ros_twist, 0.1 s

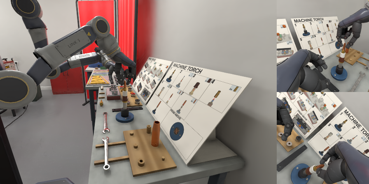R 510 -36 182, -1 1 -100, 96 30 0, 4, tips 16 34 124, 16 60 125, 6 45 72, -10 41 65, -21 40 58. L 479 111 151, -12 -66 -74, -90 39 -20, 25, tips 15 -27 124, 23 -67 126, 6 -67 126, -10 -40 66, -21 -40 59. Base. Camera 432 -605 328, 23 92 -32, 97 -23 4

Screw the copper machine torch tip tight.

right_twist: {linear: {x: 0.000, y: 0.000, z: 0.000}, angular: {x: 0.00, y: 0.00, z: 0.00}}
right_gripper: {position: 0.006}
right_thumb: {thumb_x: -0.052, thumb_y: 0.009, thumb_z: -0.001}
right_index: {index_x: 0.038, index_y: -0.005, index_z: -0.001}
right_middle: {middle_x: 0.000, middle_y: 0.000, middle_z: 0.000}
right_ring: {ring_x: 0.000, ring_y: 0.000, ring_z: 0.000}
right_little: {little_x: 0.000, little_y: 0.000, little_z: 0.000}
left_twist: {linear: {x: 0.000, y: 0.000, z: 0.000}, angular: {x: 0.00, y: 0.00, z: 0.00}}
left_gripper: {position: 0.025}
left_thumb: {thumb_x: 0.000, thumb_y: 0.000, thumb_z: 0.000}
left_index: {index_x: 0.000, index_y: 0.000, index_z: 0.000}
left_middle: {middle_x: 0.000, middle_y: 0.000, middle_z: 0.000}
left_ring: {ring_x: 0.000, ring_y: 0.000, ring_z: 0.000}
left_little: {little_x: 0.000, little_y: 0.000, little_z: 0.000}
cmd_vel: {linear: {x: 0.000, y: 0.000}, angular: {z: 0.00}}
